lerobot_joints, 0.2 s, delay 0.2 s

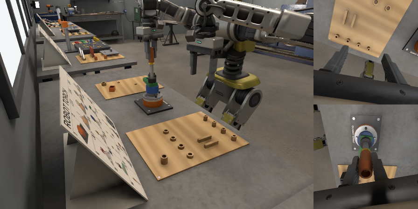R joints 116 13 -103 89 -64 84 147, 421 -2 1020, 0 0 -100, 97 26 0, 24. L joints 101 68 -84 117 102 -103 -120, 371 287 1010, 0 0 -100, 17 -99 0, 70. Torso joints 369. Base. Camera 814 836 1236, -40 -81 -44, -89 45 -2
{"right_j1.pos": 116.1, "right_j2.pos": 12.9, "right_j3.pos": -102.9, "right_j4.pos": 89.3, "right_j5.pos": -64.3, "right_j6.pos": 84.4, "right_j7.pos": 147.4, "right_grip.pos": 22, "left_j1.pos": 101.4, "left_j2.pos": 68.0, "left_j3.pos": -83.9, "left_j4.pos": 116.8, "left_j5.pos": 101.6, "left_j6.pos": -102.7, "left_j7.pos": -119.9, "left_grip.pos": 63, "t1.pos": 369.1, "forward.pos": 0.0, "left.pos": 0.0, "turn_left.pos": 0.0}

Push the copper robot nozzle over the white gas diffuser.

{"right_j1.pos": 115.0, "right_j2.pos": 12.9, "right_j3.pos": -103.7, "right_j4.pos": 89.9, "right_j5.pos": -65.4, "right_j6.pos": 83.2, "right_j7.pos": 147.7, "right_grip.pos": 0, "left_j1.pos": 101.4, "left_j2.pos": 67.9, "left_j3.pos": -83.9, "left_j4.pos": 116.6, "left_j5.pos": 101.6, "left_j6.pos": -102.7, "left_j7.pos": -120.0, "left_grip.pos": 63, "t1.pos": 368.8, "forward.pos": -0.1, "left.pos": 0.0, "turn_left.pos": 0.0}
